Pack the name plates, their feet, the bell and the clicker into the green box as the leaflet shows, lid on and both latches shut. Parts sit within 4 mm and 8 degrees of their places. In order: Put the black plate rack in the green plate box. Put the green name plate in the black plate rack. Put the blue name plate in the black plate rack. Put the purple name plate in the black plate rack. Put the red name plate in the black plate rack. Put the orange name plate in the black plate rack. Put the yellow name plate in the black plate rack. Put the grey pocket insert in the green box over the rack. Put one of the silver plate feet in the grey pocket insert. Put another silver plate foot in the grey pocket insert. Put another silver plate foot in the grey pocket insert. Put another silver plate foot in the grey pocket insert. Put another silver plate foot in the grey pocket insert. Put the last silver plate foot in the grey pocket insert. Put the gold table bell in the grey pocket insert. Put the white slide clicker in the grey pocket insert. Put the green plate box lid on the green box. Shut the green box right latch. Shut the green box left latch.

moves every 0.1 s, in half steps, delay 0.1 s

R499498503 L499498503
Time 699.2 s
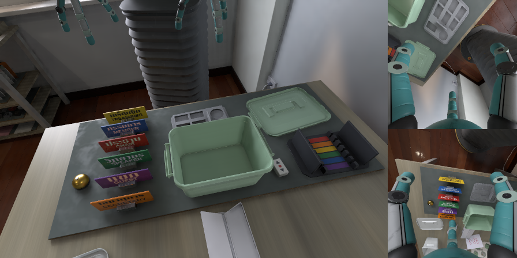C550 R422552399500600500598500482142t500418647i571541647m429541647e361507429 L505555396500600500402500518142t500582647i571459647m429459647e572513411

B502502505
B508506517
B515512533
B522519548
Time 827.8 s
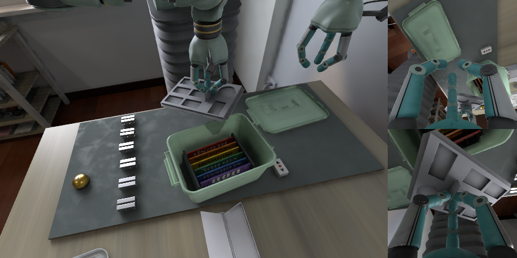C550 R504583363500600500414500551001t500489645i506505644m494505643e435515361 L574571368500600500536500407023t500520646i517490646m483490646e616530422

R496496466500552500500t500512494
R496496466500552500500
R496498466500552500500i488492492
R496498468498552501500m511492492
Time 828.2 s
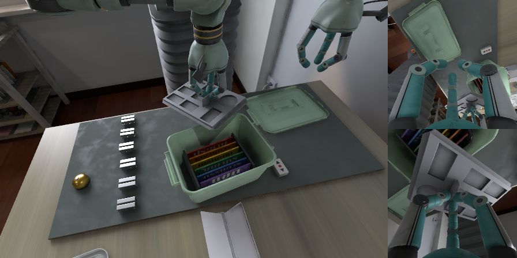C550 R504583357500600500432500573001t500489645i506505644m495505644e434517361 L574571368500600500536500407023t500520646i517490646m483490646e617530422

R496498468498552501500
R496498468498552501500t500511494i489492492m510492493
R496500468500552500500
R496500468500552500500i490493493
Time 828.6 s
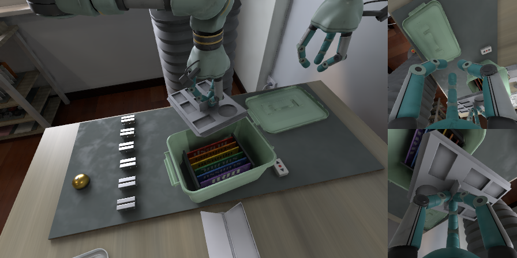C550 R504583351500600500455500589001t500489645i506505644m495505644e434518361 L574571368500600500536500407023t500520646i517490646m483490646e617530422

R497500470499552498500t500510495m509493494
R497498470499552498500
R497500471499552498500
R496500472502552499500
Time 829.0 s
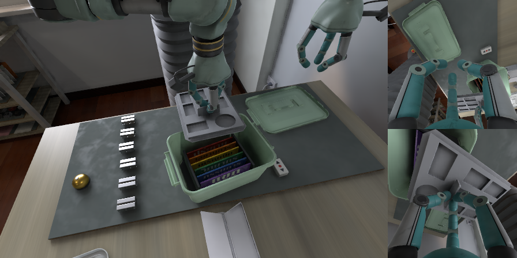C550 R504584346500600500482500598002t500489645i506505644m494505644e435520360 L574571368500600500536500407023t500520646i517490646m483490646e617530422

R496500474502552499500i491493494
R496500474502552499500
R496502474500552500500
R496504474500552500500m508493494
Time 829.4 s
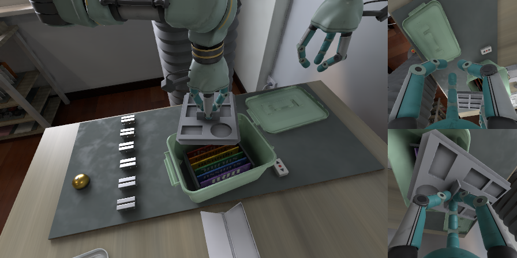C550 R504585341501600501511499599002t500488645i506505644m494505644e435522360 L574571368500600500536500407023t500520646i517490646m483490646e617530422

R496504474500552500500
R494504475502552499500t500509495
R494502475501554497500
R495502476501554497500
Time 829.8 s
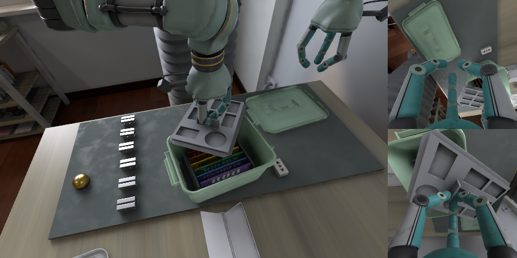C550 R504586337501600501538499592002t500488645i506505644m494505644e436524360 L574571368500600500536500407023t500520646i517490646m483490646e617530422

R497504476499552498500t500510495
R496504474500552500500m509493494
R498504473500552500500
R496502474502552499500
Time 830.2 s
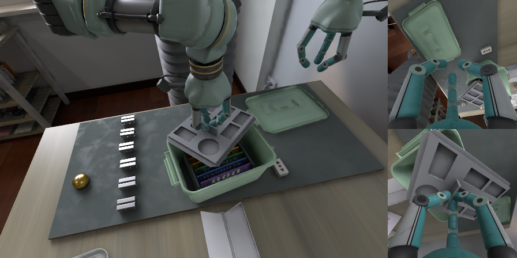C550 R503587333502600501563498577002t500488645i506505644m494505644e437526360 L574571368500600500536500407023t500520646i517490646m483490646e617530422

R497504476502552499500
R495504476502550499500
R495504478500548500500
R496504480499542498500
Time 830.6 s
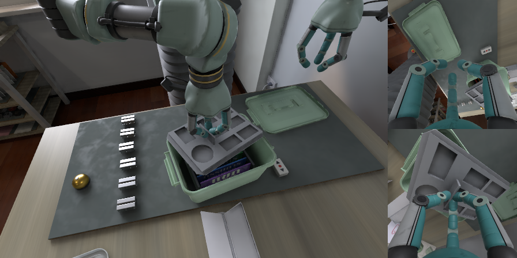C550 R503588328502600501583497556002t500488645i506505644m494505644e439528360 L574571368500600500536500407023t500520646i517490646m483490646e617530422

R495502485499534498500
R496500489499524498500
R496498493500516500500
hold
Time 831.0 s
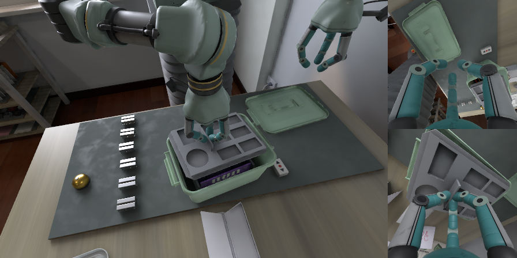C550 R503589325503600501592497538002t500488645i506505644m494505644e440529360 L574571368500600500536500407023t500520646i517490646m483490646e617530422

hold
hold
R499500503501500496500
R499504503504500492500
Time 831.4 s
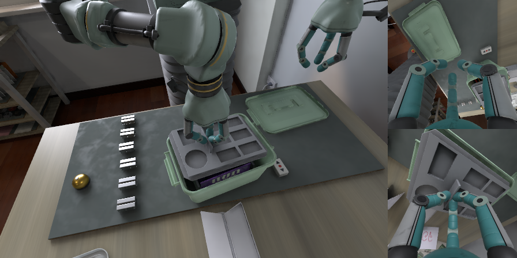C550 R503589324503600501594497535002t500488645i506505644m494505644e440529360 L574571368500600500536500407023t500520646i517490646m483490646e617530422

R498510501505500490500
R498514501507500487500m508493494
R498522501505498488500
R498530501503498491500
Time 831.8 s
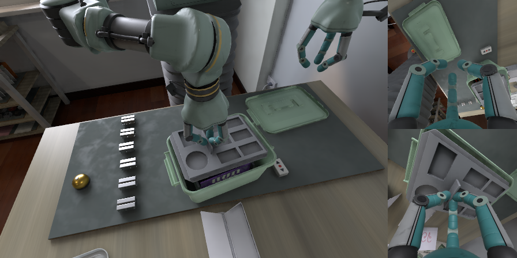C550 R503591324507600503593492535002t500488645i506505644m494505644e439532360 L574571368500600500536500407023t500520646i517490646m483490646e617530422

R498538501
R498542501501500496500
R499542503
R499540503
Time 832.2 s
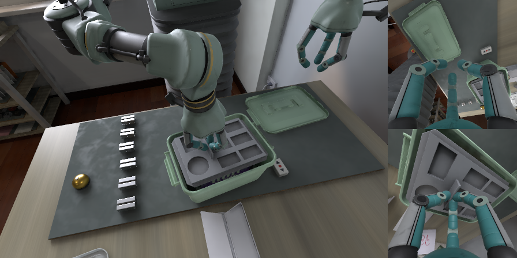C550 R503596324511599505593488535002t500488645i506505644m494505644e438536360 L574571368500600500536500407023t500520646i517490646m483490646e617530422

R497532503
R497526505
R497520505
R497518503
